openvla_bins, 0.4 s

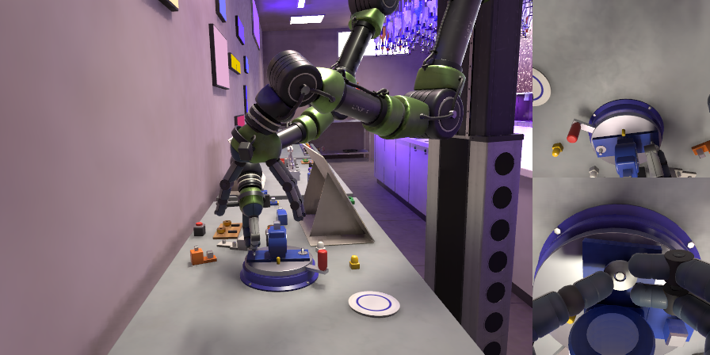R -31 175 977, 5 99 13, -15 -12 98, 10, tips 0 -14 130, 12 13 131, -12 13 131. L -13 57 705, 4 98 18, -96 -1 29, 126, tips 0 75 145, 12 -74 147, -12 -74 147. Base. Camera 415, -4 -98 -18

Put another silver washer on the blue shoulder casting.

129 130 129 128 128 128 0 128 128 128 128 128 128 128 128 128 128 128 128 128 128 128 255 128 128 128 128 128 128 128 128 128 128 128 128
